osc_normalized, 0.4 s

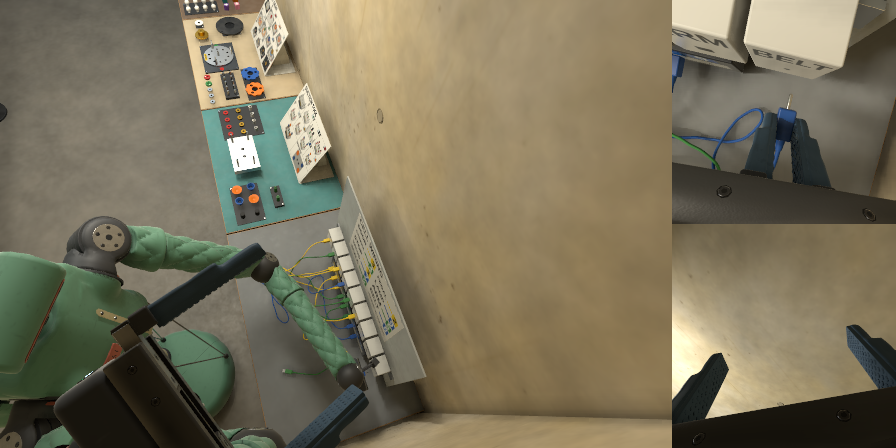R 636 -126 2210, 77 64 0, 59 -72 -36, 110. L 877 -58 993, 32 10 -94, 29 -96 0, 15. Base. Camera 636 -172 2463, 9 45 -89, 100 -1 10

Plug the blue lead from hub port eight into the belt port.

[-0.004, 0.008, 0.002, 0.000, 0.000, 0.000, -1.00, 0.026, 0.012, -0.005, 0.003, 0.008, 0.008, 1.00, 0.000, 0.000, 0.000]
